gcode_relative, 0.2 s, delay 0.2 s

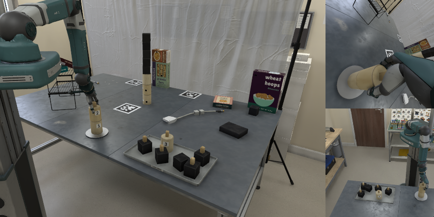R 232 435 168, 17 -11 -98, 12 99 -9, 65, tips 15 5 124, 21 85 125, 4 84 126. Base. Camera 394 -917 730, 17 90 -39, 98 -18 1

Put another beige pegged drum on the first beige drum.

G91 G1 X-0.1 Y-0.1 Z-0.4 A0.0 B0.0 C0.0 S73.3
M100 (thumb) -0.1 -4.1 -0.2
M100 (index) 0.1 4.6 0.0
M100 (middle) 0.0 4.3 0.0
